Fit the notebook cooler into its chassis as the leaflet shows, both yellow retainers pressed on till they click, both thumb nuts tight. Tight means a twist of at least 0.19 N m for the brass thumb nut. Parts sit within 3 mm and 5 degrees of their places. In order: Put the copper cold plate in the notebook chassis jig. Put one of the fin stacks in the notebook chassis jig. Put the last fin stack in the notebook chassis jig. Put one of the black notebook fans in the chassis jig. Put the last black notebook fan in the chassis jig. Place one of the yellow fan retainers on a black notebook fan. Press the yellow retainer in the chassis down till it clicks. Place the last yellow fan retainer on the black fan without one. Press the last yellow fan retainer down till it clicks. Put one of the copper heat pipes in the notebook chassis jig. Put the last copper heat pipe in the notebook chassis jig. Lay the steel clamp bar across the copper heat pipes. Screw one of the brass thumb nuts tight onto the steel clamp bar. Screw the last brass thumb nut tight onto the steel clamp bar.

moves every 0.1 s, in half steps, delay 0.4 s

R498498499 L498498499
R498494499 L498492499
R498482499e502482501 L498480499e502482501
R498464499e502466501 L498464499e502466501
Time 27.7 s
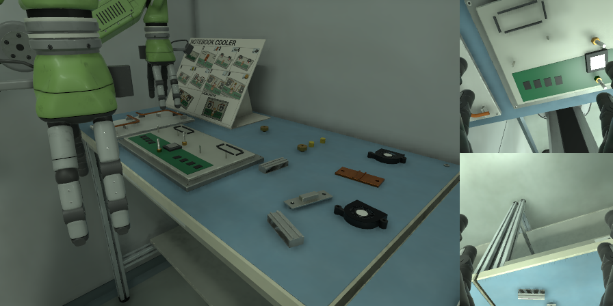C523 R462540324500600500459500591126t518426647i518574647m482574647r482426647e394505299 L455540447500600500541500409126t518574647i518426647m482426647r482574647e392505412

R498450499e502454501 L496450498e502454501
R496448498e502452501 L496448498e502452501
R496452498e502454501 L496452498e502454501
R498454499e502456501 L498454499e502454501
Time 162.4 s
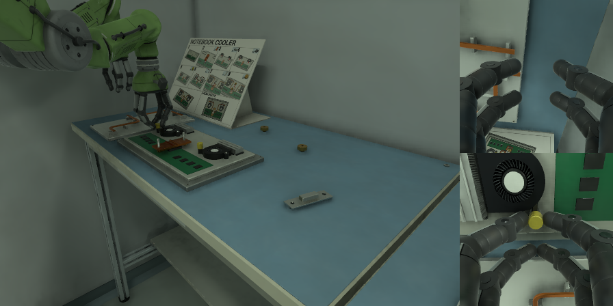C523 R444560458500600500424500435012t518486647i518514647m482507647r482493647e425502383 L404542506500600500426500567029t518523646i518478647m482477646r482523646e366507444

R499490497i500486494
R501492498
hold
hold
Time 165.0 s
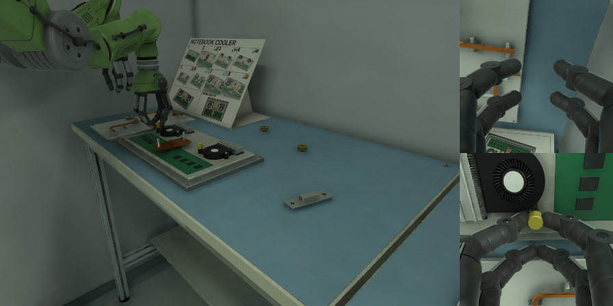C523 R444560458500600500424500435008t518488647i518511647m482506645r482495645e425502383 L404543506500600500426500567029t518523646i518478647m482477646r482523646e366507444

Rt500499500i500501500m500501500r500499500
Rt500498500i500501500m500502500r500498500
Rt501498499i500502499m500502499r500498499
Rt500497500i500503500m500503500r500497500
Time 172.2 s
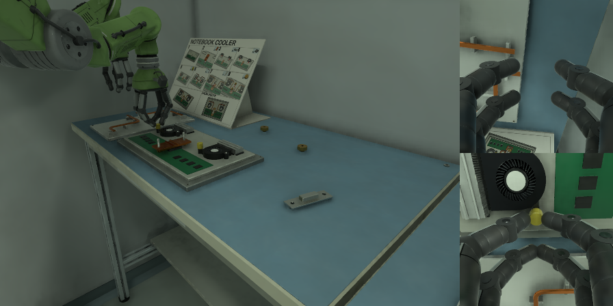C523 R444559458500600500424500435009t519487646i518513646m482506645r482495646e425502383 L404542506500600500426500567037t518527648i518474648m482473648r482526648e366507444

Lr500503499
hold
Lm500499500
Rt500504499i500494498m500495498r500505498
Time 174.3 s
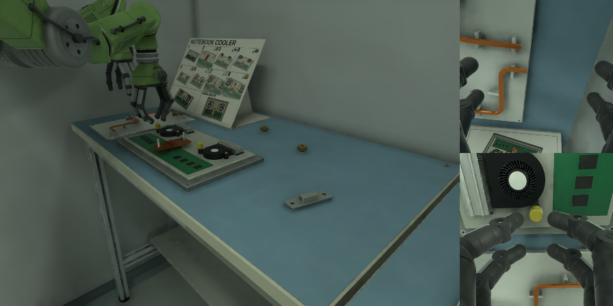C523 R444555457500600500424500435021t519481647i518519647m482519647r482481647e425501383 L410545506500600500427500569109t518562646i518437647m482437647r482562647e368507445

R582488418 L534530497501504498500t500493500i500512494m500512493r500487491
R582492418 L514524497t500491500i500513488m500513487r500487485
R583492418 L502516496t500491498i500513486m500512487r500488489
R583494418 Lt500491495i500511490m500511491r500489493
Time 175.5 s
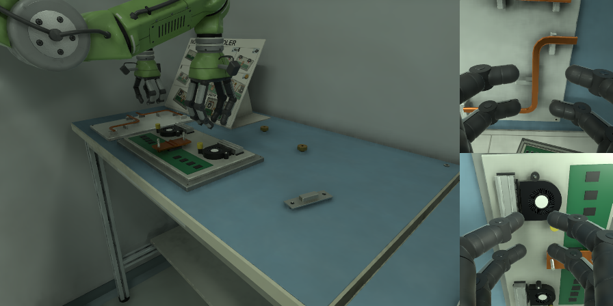C523 R491546413499600501424500435021t519481647i518519647m482519647r482481647e434499363 L429558506500600500433500574035t518530632i518479631m482479631r482520631e378506450

R580494421
R576494426 Lt500499499i500501499m500501499
R567492435 Lt500498499i500505498m500505498r500496498
R554492447 Lt500498500i500500499m500501500r500501500
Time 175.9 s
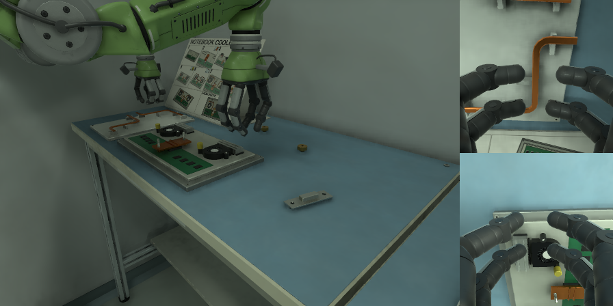C523 R509545396499600501424500435021t519481647i518519647m482519647r482481647e441497361 L429558506500600500433500574024t518523631i518482631m482482631r482517631e378506450

R536494461 Lt500498500i500502499m500502500r500497499
R521496476 Lt500499501i500498501m500498501r500502501
R510498487
hold
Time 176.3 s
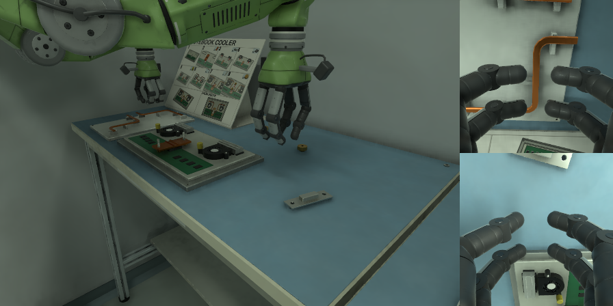C523 R525544382499600500424500435021t519481647i518519647m482519647r482481647e452493358 L429558506500600500433500574018t518519630i518485630m482485630r482515630e378506450

hold
hold
R498498499
hold
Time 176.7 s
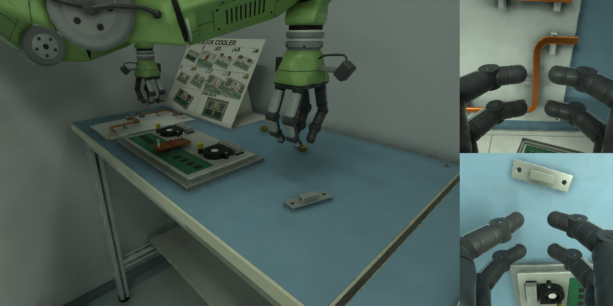C523 R530543377499600500424500435021t519481647i518519647m482519647r482481647e456492357 L429558506500600500433500574017t518517631i518484630m482484630r482516630e378506450

R497498501 L496498500
hold
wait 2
L499504497
L499512497
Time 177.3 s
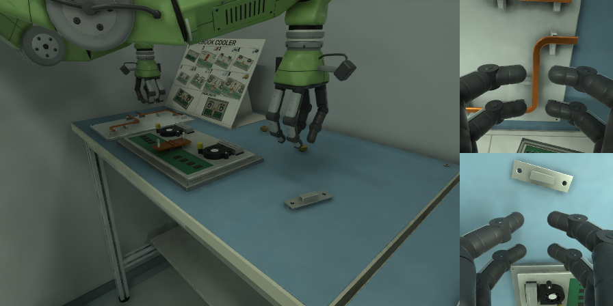C523 R530543377500600500424500435021t519481647i518519647m482519647r482481647e456492357 L429558506500600500433500574018t518517631i518484631m482483630r482517631e378506450

L497524497
L498530495
L500532496
L499528497
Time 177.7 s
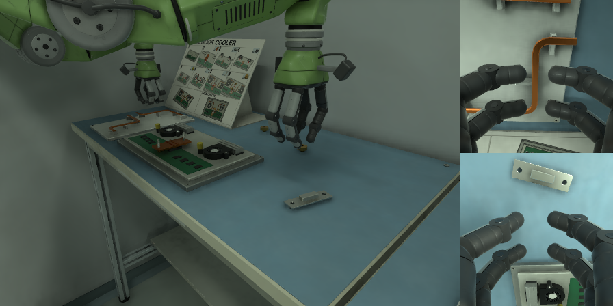C523 R530543377500600500424500435021t519481647i518519647m482519647r482481647e456492357 L429558506500600500433500574018t518517631i518484631m482483630r482517631e378506450

L498518499
L498510499
L497504501
hold
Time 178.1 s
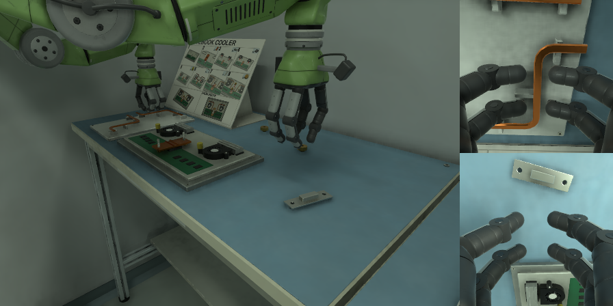C523 R530543377500600500424500435021t519481647i518519647m482519647r482481647e456492357 L429565505499600500433500574018t518517631i518484631m482483630r482517631e377508449

hold
Lt500497500i500503500m500502500r500497500
Lt500495500i500505500m500505500r500495500
Lt500495500
Lt500496500i500505500m500505500r500495500
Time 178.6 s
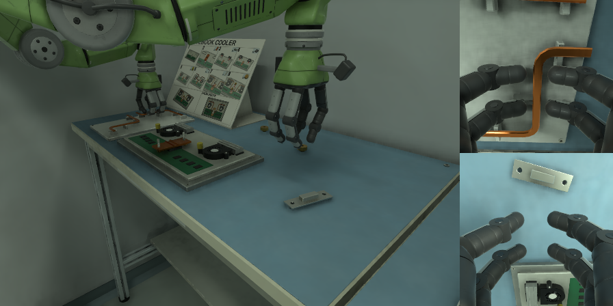C523 R530543377500600500424500435021t519481647i518519647m482519647r482481647e456492357 L429567506500600500433500574017t518517631i518484631m482483630r482517631e377508449

Lt500497500i500505500m500504500r500495500
L498496499t500497500i500505500m500504501r500495500
L498490499t500497500i500505500m500504501r500495500
L498482499t500500499i500502499m500501499r500499499
L498472499t500499498i500504497m500504497r500496497
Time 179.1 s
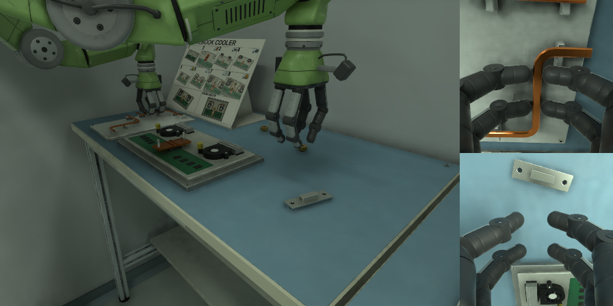C523 R530543377500600500424500435021t519481647i518519647m482519647r482481647e456492357 L429567506500600500433500574007t518512631i518488631m482488630r482512631e377508449

L498462499t500498498i500505496m500505496r500495496
L498458499500502500500
L498464499
L498472499
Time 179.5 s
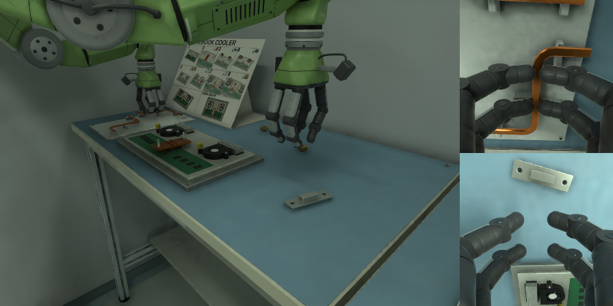C523 R530543377500600500424500435021t519481647i518519647m482519647r482481647e456492357 L429565505500600500433500574002t518510631i518491632m482491632r482509632e377508449

hold
L498494499
hold
hold
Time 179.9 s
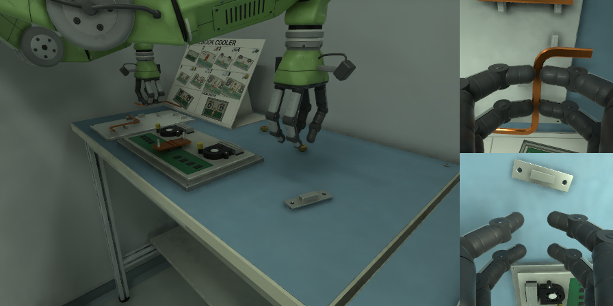C523 R530543377500600500424500435021t519481647i518519647m482519647r482481647e456492357 L429558505500600500434500575002t518510630i518491631m482491631r482510631e377507449

L503498488
L511498474
L524498454
L536496433
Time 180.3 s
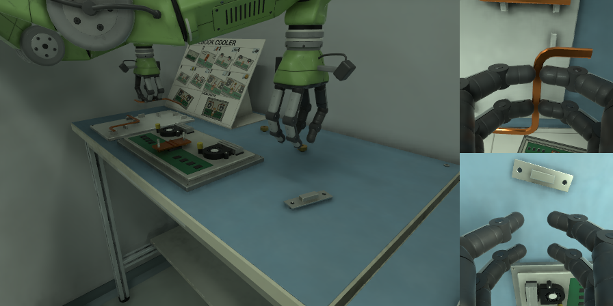C523 R530543377500600500424500435021t519481647i518519647m482519647r482481647e456492357 L429556505500600500434500575002t518510630i518491631m482491631r482510631e378506449

L545494417499500497500
L549494408
L553494403
L551496402
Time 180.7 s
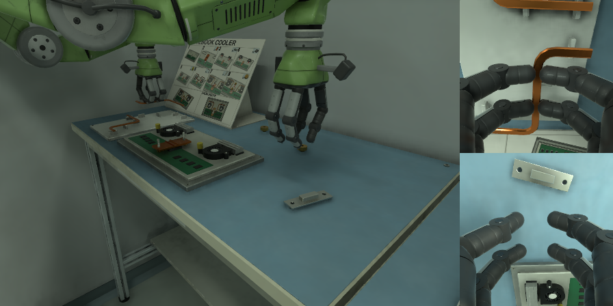C523 R530543377500600500424500435021t519481647i518519647m482519647r482481647e456492357 L433556498500600500434500575002t518510630i518491631m482491631r482510631e378507447

L553496403497500497500
L552494405
L550494404
L551494402
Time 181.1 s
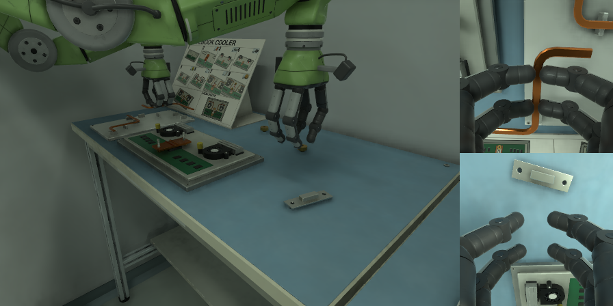C523 R530543377500600500424500435021t519481647i518519647m482519647r482481647e456492357 L444555479500600500434500575002t518510630i518491631m482491631r482510631e379508440

L550494404
L552494405497500497500
L552496405
L550496406
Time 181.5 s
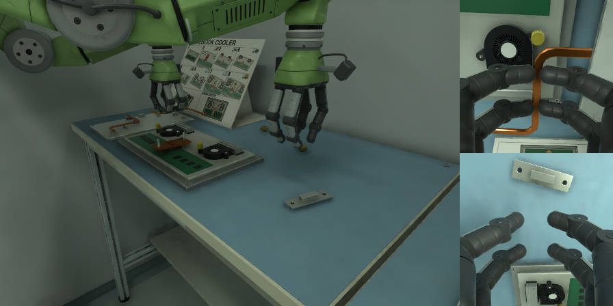C523 R530543377500600500424500435021t519481647i518519647m482519647r482481647e456492357 L456554458501600500434501575002t518510630i518491631m482491630r482510631e383508434

L547498411499500497500
L541502422
L532508437
L524512456
